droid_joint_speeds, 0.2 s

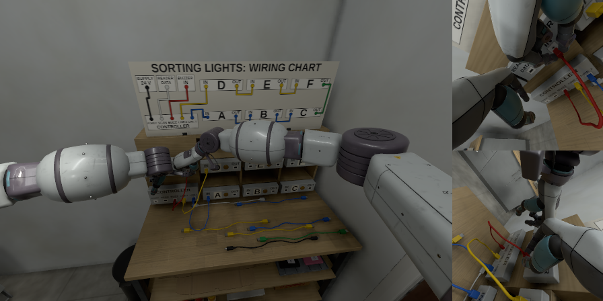R joints 103 19 -98 83 95 -35 -42, 780 178 233, 43 9 -90, -10 99 5, 0, tips 22 46 153, 25 73 154, 9 56 78. L joints 100 53 -97 112 38 -91 72, 713 312 211, -1 38 -92, -96 -27 -10, 16, tips 21 -33 153, 23 -84 155, 9 -54 92. Torso joints 540. Base. Head 0 29. Camera 157 0 695, 88 0 -48, 0 -100 0

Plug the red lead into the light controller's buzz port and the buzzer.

[-0.02, -0.01, 0.03, -0.04, 0.03, 0.00, -0.05, 1.00, 0.000, 0.000, 0.000, 0.000, 0.000, 0.000, 0.000, 0.000, 0.000, 0.00, 0.00, 0.00, 0.00, 0.00, 0.00, 0.00, 0.87, 0.000, 0.000, 0.000, 0.000, 0.000, 0.000, 0.000, 0.000, 0.000, 0.000, 0.000, 0.000, 0.00, 0.00, 0.00]
